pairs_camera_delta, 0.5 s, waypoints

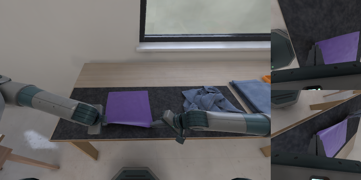R 102 201 650, -56 32 77, -70 -68 -23, 2. L -177 192 652, 3 40 92, -2 -92 40, 2. Base. Head 0 49. Camera 651, 0 -66 -75

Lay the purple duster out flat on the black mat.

R: position x=-1 y=+6 z=+1 rotation rx=+0.9 ry=+0.5 rz=-0.3 grip=-2 | L: position x=+1 y=+6 z=+0 rotation rx=+0.2 ry=-0.1 rz=+0.1 grip=-1 | base forward=+0 left=+0 turn_left=+0.0
